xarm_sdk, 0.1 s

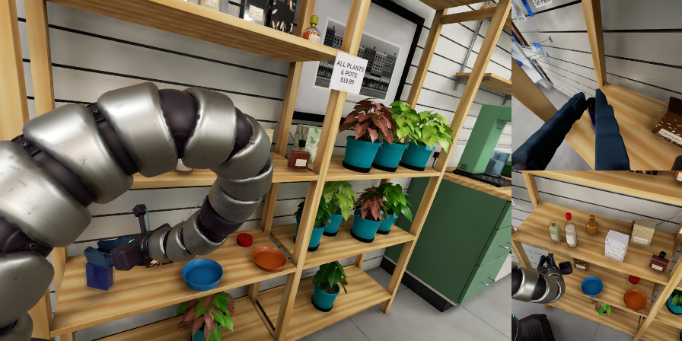R 434 256 722, 8 91 -41, 100 -8 1, 23. Camera -34 -264 1200, 93 23 -30, 28 -95 15
arm.set_servo_cartesian([434.2, 256.2, 722.3, 178.8, -65.8, 86.4])
arm.set_gripper_position(165)

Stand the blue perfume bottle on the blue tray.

arm.set_servo_cartesian([436.1, 246.9, 725.8, 179.1, -65.9, 86.1])
arm.set_gripper_position(0)
